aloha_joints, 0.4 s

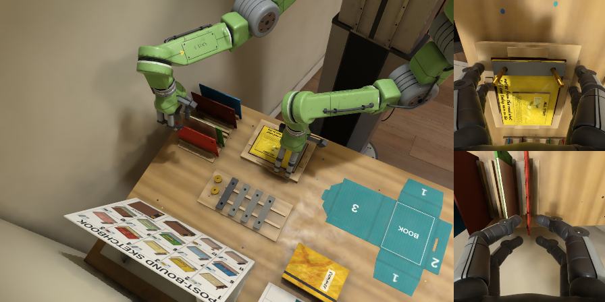R joints 11 -10 71 44 131 133 108, 513 -285 150, 0 0 -100, 98 21 0, 20, tips 18 -18 147, 18 17 146, -18 17 146, -18 -18 146. L joints -35 -14 19 98 133 130 0, 340 17 30, 0 0 -100, 98 21 0, 126, tips 18 74 147, 18 -73 147, -18 -74 146, -18 74 147. Torso joints 816. Base. Camera 779 252 1014, -28 -36 -89, -66 75 -9
[-0.611, -0.242, 0.331, 1.715, 2.317, 2.274, 0.002, 1.00, 0.018, 0.074, 0.147, 0.018, -0.073, 0.147, -0.018, -0.074, 0.146, -0.018, 0.074, 0.147, 0.198, -0.166, 1.232, 0.765, 2.287, 2.317, 1.880, 0.16, 0.018, -0.018, 0.147, 0.018, 0.017, 0.146, -0.018, 0.017, 0.146, -0.018, -0.018, 0.146, 0.816, 0.000, 0.000, 0.000]

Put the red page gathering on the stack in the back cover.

[-0.611, -0.255, 0.375, 1.729, 2.265, 2.352, -0.051, 1.00, 0.018, 0.074, 0.147, 0.018, -0.074, 0.146, -0.018, -0.074, 0.146, -0.018, 0.074, 0.147, 0.198, -0.163, 1.199, 0.777, 2.307, 2.287, 1.900, 0.08, 0.018, -0.012, 0.145, 0.018, 0.011, 0.145, -0.018, 0.010, 0.145, -0.018, -0.011, 0.145, 0.816, 0.000, 0.000, 0.000]
